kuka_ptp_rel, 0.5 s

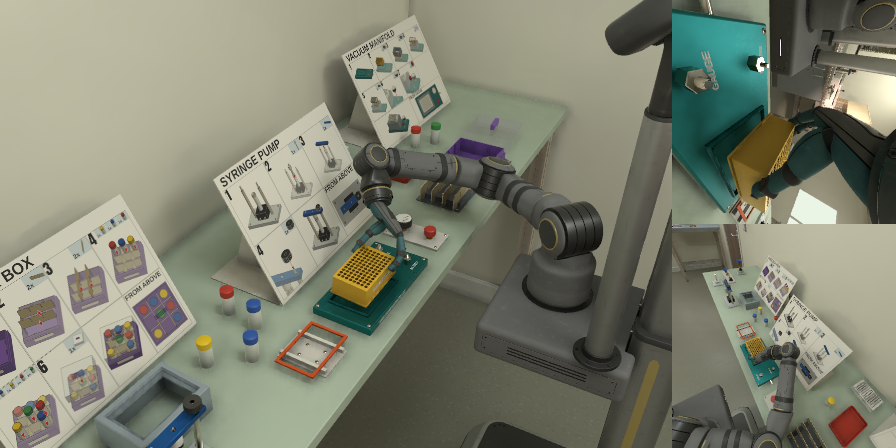R joints 42 96 107 95 -43 92 -139, 402 198 81, 10 76 -64, -99 2 -13, 77, tips 13 -9 103, 18 80 105, 4 80 106. Torso joints 529. Base. Camera -124 1266 974, 42 -72 -56, -87 -50 -1

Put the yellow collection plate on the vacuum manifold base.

PTP_REL {A1 -0.17, A2 0.65, A3 -1.13, A4 0.19, A5 -0.79, A6 -0.87, A7 -0.67}
GRIP(61.7)
